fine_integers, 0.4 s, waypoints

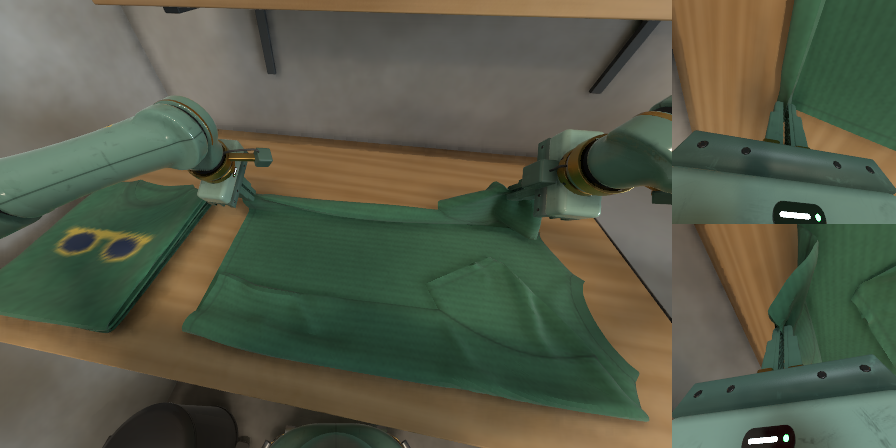R 528 -323 141, 58 -9 -81, -80 13 -58, 3. L 597 192 74, 43 -7 -90, -89 14 -43, 5. Base. Head 0 50. Camera 225 0 415, 64 0 -77, 0 -100 0
52751,-32266,14067,-17281,20249,-6495,350,59691,19241,7358,-18270,21391,-4852,470,0,0,0,-2,8732

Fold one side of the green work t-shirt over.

54486,-31914,14063,-17306,20108,-6527,437,60960,19608,7404,-18291,21260,-4896,387,-1296,185,-71,-1,8728
